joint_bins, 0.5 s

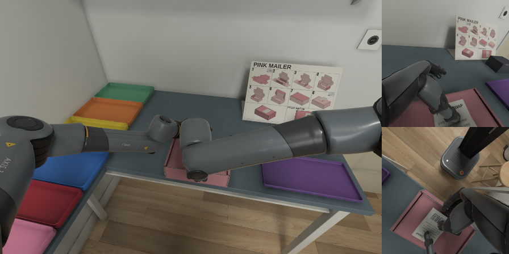R joints 93 36 -97 113 75 -68 -78, 517 27 894, 77 -3 -64, -64 2 -77, 24, tips 17 26 123, 25 67 124, 6 67 124, -14 68 121. L joints 69 51 -99 80 -3 1 152, 667 28 865, -4 -71 -70, -100 2 3, 96, tips 17 13 121, 29 -105 124, 6 -105 125, -18 -105 121. Torso joints 633. Base. Head 9 41. Camera 131 12 1396, 74 11 -66, 15 -99 0

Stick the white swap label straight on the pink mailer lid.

132 131 125 147 124 126 145 65 128 128 128 128 128 128 128 128 128 128 128 128 129 128 127 128 128 128 128 226 128 129 128 128 128 128 128 128 128 128 128 128 127 128 128 128 128 128
